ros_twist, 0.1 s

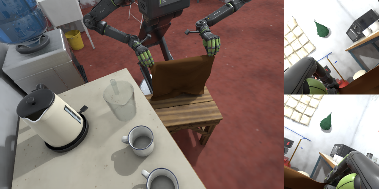R 261 -228 827, 77 12 -63, 64 -19 74, 0, tips 16 35 123, 21 47 125, 4 44 123, -13 47 121, -27 49 110. L 376 95 828, 67 -23 -71, -67 23 -70, 0, tips 15 -38 125, 22 -49 125, 7 -49 126, -12 -47 122, -28 -49 110. Camera 898 -523 1375, -62 20 -76, 43 90 -12

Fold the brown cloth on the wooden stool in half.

right_twist: {linear: {x: 0.164, y: -0.060, z: -0.097}, angular: {x: -0.24, y: 0.44, z: -0.24}}
right_gripper: {position: 0.000}
right_thumb: {thumb_x: 0.000, thumb_y: 0.000, thumb_z: 0.000}
right_index: {index_x: 0.000, index_y: 0.000, index_z: 0.000}
right_middle: {middle_x: 0.000, middle_y: 0.000, middle_z: 0.000}
right_ring: {ring_x: 0.000, ring_y: 0.000, ring_z: 0.000}
right_little: {little_x: 0.000, little_y: 0.000, little_z: 0.000}
left_twist: {linear: {x: 0.168, y: -0.056, z: -0.096}, angular: {x: 0.11, y: 0.29, z: 0.00}}
left_gripper: {position: 0.000}
left_thumb: {thumb_x: 0.000, thumb_y: 0.000, thumb_z: 0.000}
left_index: {index_x: 0.000, index_y: 0.000, index_z: 0.000}
left_middle: {middle_x: 0.000, middle_y: 0.000, middle_z: 0.000}
left_ring: {ring_x: 0.000, ring_y: 0.000, ring_z: 0.000}
left_little: {little_x: 0.000, little_y: 0.000, little_z: 0.000}
